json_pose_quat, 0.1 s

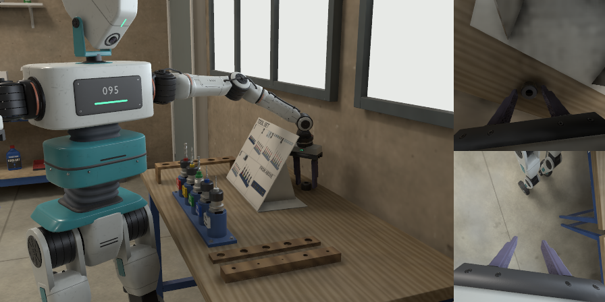R 350 -411 293, 0 0 -100, 75 67 0, 64. L 235 800 26, -1 14 -99, -99 -11 0, 64. Base. Camera 1231 -609 580, -70 68 -24, 70 72 -1
{"right": {"position": [0.350, -0.411, 0.293], "rotation": [0.002, 0.408, 0.913, 0.000], "gripper": 0.064}, "left": {"position": [0.235, 0.800, 0.026], "rotation": [0.047, -0.742, 0.667, 0.051], "gripper": 0.064}, "base": [0.000, 0.000, 0.000]}

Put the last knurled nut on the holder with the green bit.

{"right": {"position": [0.350, -0.412, 0.293]}, "left": {"position": [0.235, 0.800, 0.020], "rotation": [0.048, -0.741, 0.668, 0.051]}}
